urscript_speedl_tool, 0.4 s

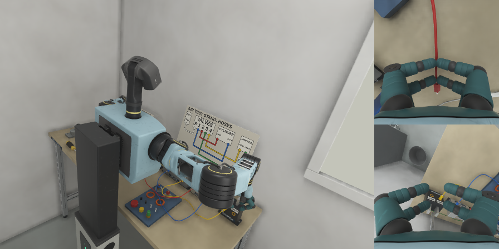R 306 635 681, 0 100 0, -98 0 22, 22, tips 19 -19 109, 19 19 109, -19 19 109, -19 -19 109. L -146 824 1069, 0 100 0, -93 0 -36, 0, tips 19 6 110, 19 -8 110, -19 -8 110, -19 8 110. Base. Camera 856, 6 39 92, 99 -15 0

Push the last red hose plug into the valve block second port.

speedl(in_tool([0.000, 0.000, 0.000, 0.00, 0.00, 0.00]), a=5) # right
rq_move(204) # right
set_thumb([0.000, 0.000, 0.000]) # right
set_index([0.000, 0.000, 0.000]) # right
set_middle([0.000, 0.000, 0.000]) # right
set_ring([0.000, 0.000, 0.000]) # right
speedl(in_tool([0.021, -0.075, -0.147, 0.00, 0.00, 0.51]), a=5) # left
rq_move(255) # left
set_thumb([0.000, 0.000, 0.000]) # left
set_index([0.000, 0.000, 0.000]) # left
set_middle([0.000, 0.000, 0.000]) # left
set_ring([0.000, 0.000, 0.000]) # left
set_base([0.000, 0.000, 0.000])
